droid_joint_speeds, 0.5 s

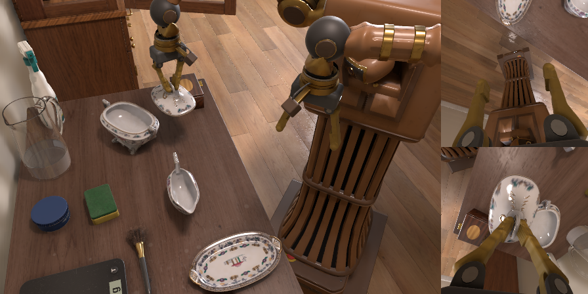R joints 161 23 -37 118 -8 -30 -98, 319 -489 944, 4 -1 -100, 89 -46 4, 5. L joints 115 1 81 82 115 86 -102, 424 -71 1031, 0 0 -100, 0 -100 0, 100. Torso joints 356. Camera 1003 46 1542, -63 -35 -70, -48 88 0

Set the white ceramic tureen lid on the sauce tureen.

[-0.07, 0.24, 0.08, -0.41, -0.15, -0.19, -0.27, 1.00, 0.00, 0.00, 0.00, 0.00, 0.00, 0.00, 0.00, 0.00, 0.000]
